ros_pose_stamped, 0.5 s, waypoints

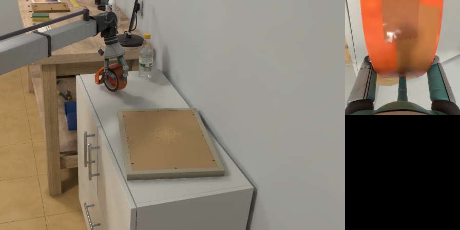R 817 532 87, 19 -29 -94, 98 1 19, 25, tips 0 -18 145, 18 9 145, -20 12 146. Camera 345 -1273 924, 33 82 -48, 94 -34 8
pose: {position: {x: 0.8166, y: 0.5319, z: 0.0868}, orientation: {x: 0.703, y: 0.689, z: -0.036, w: 0.173}}
gripper: {position: 0.0250}
thumb: {thumb_x: 0.0000, thumb_y: -0.0180, thumb_z: 0.1448}
index: {index_x: 0.0178, index_y: 0.0086, index_z: 0.1453}
middle: {middle_x: -0.0205, middle_y: 0.0120, middle_z: 0.1462}

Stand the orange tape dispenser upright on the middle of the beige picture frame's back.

pose: {position: {x: 0.8162, y: 0.5318, z: 0.1463}, orientation: {x: 0.702, y: 0.688, z: -0.037, w: 0.177}}
gripper: {position: 0.0095}
thumb: {thumb_x: 0.0000, thumb_y: 0.0010, thumb_z: 0.1348}
index: {index_x: -0.0093, index_y: -0.0024, index_z: 0.1293}
middle: {middle_x: 0.0095, middle_y: -0.0071, middle_z: 0.1262}
